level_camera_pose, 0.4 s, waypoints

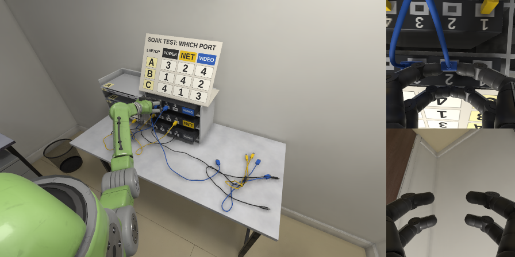R 588 442 161, 53 79 31, -50 0 87, 40, tips 18 -28 131, 18 28 130, -18 28 131, -18 -28 131. L -195 498 775, 42 35 84, -89 1 45, 14, tips 20 13 130, 18 -18 130, -18 -5 132, -18 5 131. Base. Head 25 41. Camera 1544, 0 66 75, 100 0 0
R647611290553579531450500587040t500500500i500500500m500500500r500500500 L451624444542535584411501545014t500500500i500500500m500500500r500500500 B500500500 E500500

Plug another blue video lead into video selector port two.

R647611291553579531450500587040 L452624446544520588410501544000t499482487i500528480m500529474r500471475 E499500
